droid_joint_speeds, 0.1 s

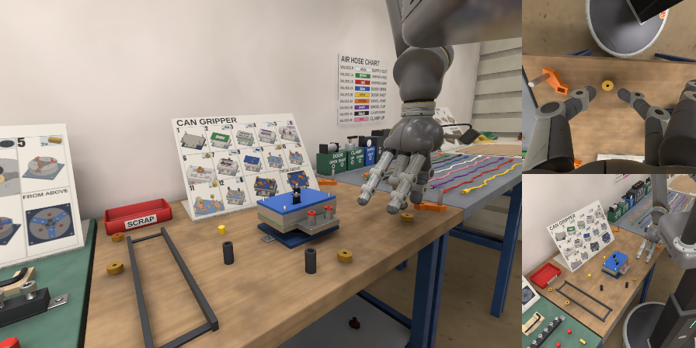R joints -28 52 -6 144 -19 -19 -85, 295 99 56, -3 3 -100, -73 69 4, 37, tips 0 -35 176, 30 124 157, 0 26 178, -30 125 157. Torso joints 989. Base. Camera -267 293 241, 95 24 -22, 23 -97 -6

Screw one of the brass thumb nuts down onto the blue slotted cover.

[-0.05, 0.23, -0.03, -0.10, 0.09, -0.16, 0.03, 0.77, 0.000, -0.012, 0.005, 0.000, 0.000, 0.000, 0.000, 0.049, 0.007, 0.000, 0.000, 0.000, 0.000, 0.000, 0.000, 0.00]
